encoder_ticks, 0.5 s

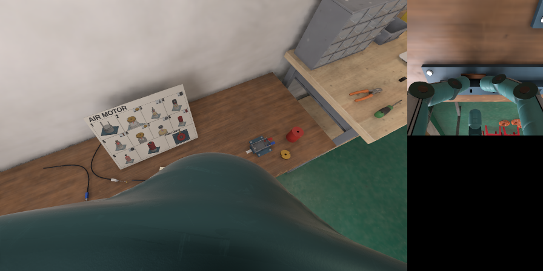R joints -105 34 46 8 -47 -166, -109 486 27, -26 -17 -95, 8 -98 16, 36, tips 0 -17 152, 14 8 152, -39 23 153. Torso joints 727. Base. Camera 91 9 840, 44 6 -90, 14 -99 0
850,2438,2566,2142,1516,156,36,0,-17,152,14,8,152,-39,23,153,727,0,0,2048

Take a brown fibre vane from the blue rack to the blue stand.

849,2443,2564,2141,1513,158,41,0,-21,153,17,10,153,-40,23,153,727,0,0,2048
